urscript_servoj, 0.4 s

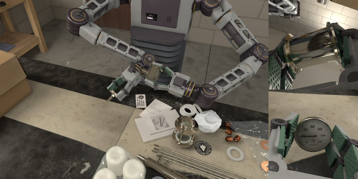R joints 84 20 -115 114 22 -111 -51, 541 -89 819, 79 -46 -42, -50 -86 -1, 59. L joints 42 51 -51 95 -18 61 119, 552 94 990, -7 -98 16, 83 -15 -54, 64. Torso joints 256. Camera 1214 255 1515, -70 -25 -67, -34 94 0
servoj([1.4620, 0.3542, -2.0144, 1.9814, 0.3913, -1.9384, -0.8829]) # right
rq_move(120) # right
servoj([0.7308, 0.8954, -0.8819, 1.6585, -0.3141, 1.0689, 2.0777]) # left
rq_move(110) # left
set_torso([0.256])

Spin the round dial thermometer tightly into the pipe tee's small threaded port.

servoj([1.4721, 0.3699, -2.0184, 2.0009, 0.3806, -1.9186, -0.8874]) # right
rq_move(142) # right
rq_move(132) # left
